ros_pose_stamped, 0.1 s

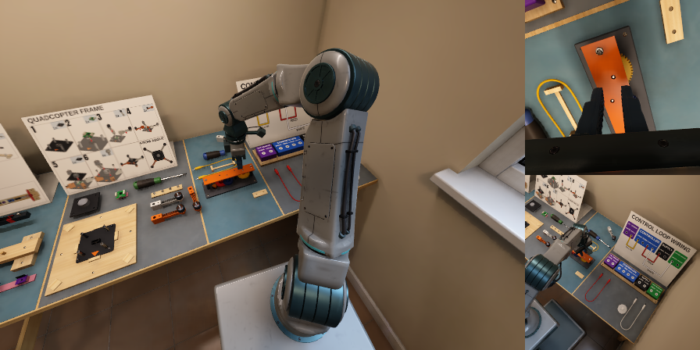R 543 53 97, 2 0 -100, -99 13 -2, 19. Base. Camera -2 127 643, 63 -20 -75, -29 -96 0
pose: {position: {x: 0.5430, y: 0.0527, z: 0.0971}, orientation: {x: -0.661, y: 0.751, z: -0.006, w: 0.004}}
gripper: {position: 0.0186}
base: {forward: 0.0000, left: 0.0000, turn_left: 0.000}

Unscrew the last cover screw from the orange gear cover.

pose: {position: {x: 0.5422, y: 0.0692, z: 0.0960}, orientation: {x: -0.459, y: 0.888, z: -0.004, w: 0.003}}
